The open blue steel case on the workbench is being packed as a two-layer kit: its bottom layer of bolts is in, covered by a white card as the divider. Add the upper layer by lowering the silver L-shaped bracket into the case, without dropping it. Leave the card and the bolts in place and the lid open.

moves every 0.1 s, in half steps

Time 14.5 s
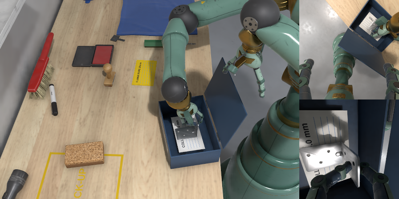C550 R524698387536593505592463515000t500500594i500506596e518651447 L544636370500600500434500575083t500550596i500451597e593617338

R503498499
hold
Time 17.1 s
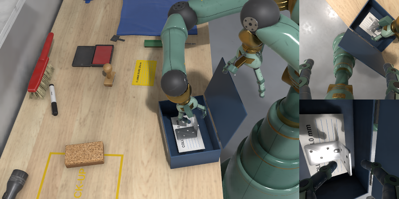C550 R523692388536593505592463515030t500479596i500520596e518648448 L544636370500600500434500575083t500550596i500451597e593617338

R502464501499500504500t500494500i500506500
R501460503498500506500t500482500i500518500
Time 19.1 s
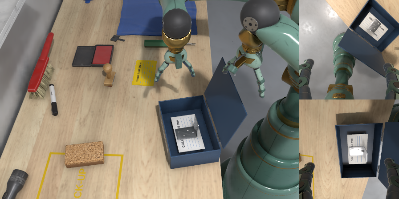C550 R509661400499600500599501516083t500450596i500550597e516632461 L544636370500600500434500575083t500550596i500451597e593617338

hold
hold
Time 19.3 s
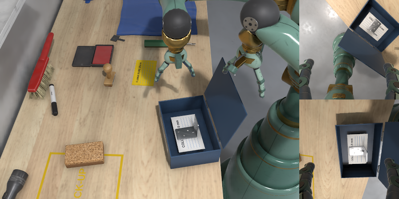C550 R509661400499600500599501516083t500450596i500550597e516632461 L544636370500600500434500575083t500550596i500451597e593617338

R504498501
hold
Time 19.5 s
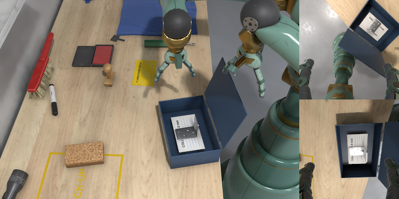C550 R509661400499600500599501516083t500450596i500550597e516632461 L544636370500600500434500575083t500550596i500451597e593617338

hold
hold
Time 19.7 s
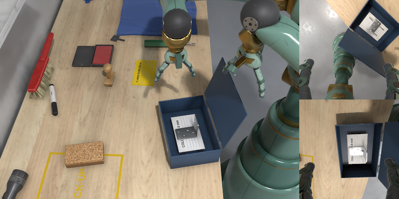C550 R509661400499600500599501516083t500450596i500550597e516632461 L544636370500600500434500575083t500550596i500451597e593617338

done
